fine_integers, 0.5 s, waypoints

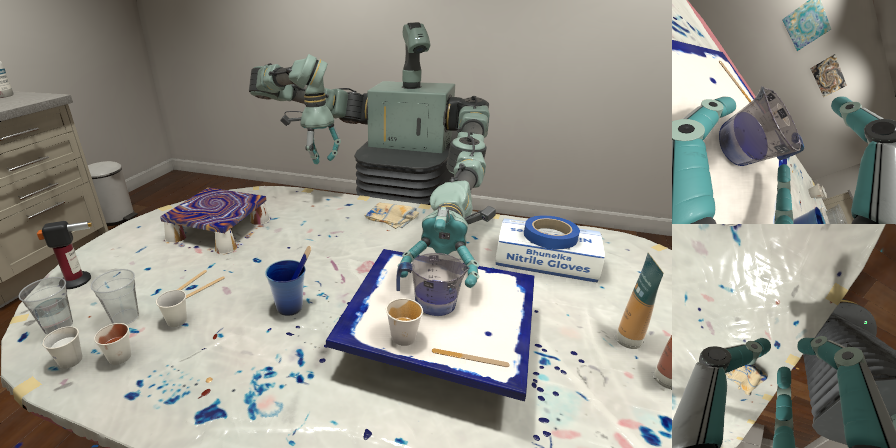R 470 -151 899, 3 6 -100, -100 8 -3, 36, tips 0 -26 147, 23 13 147, -22 13 147. L 923 287 905, 100 8 1, -1 0 100, 117, tips 0 67 147, 58 -34 146, -57 -33 147. Camera 1600 403 1336, -80 -37 -47, -39 92 -4
46983,-15084,89884,-20874,22565,329,3619,0,-2600,14654,2268,1337,14682,-2236,1319,14669,92298,28662,90538,11670,12638,12727,11744,0,6680,14692,5798,-3357,14643,-5744,-3325,14672

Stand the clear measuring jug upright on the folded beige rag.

46991,-15027,89878,-20842,22507,303,3634,0,-2598,14659,2255,1338,14687,-2204,1303,14670,92308,28847,90345,11734,12611,12623,11594,0,5480,14792,6098,-3557,14643,-6144,-3525,14672
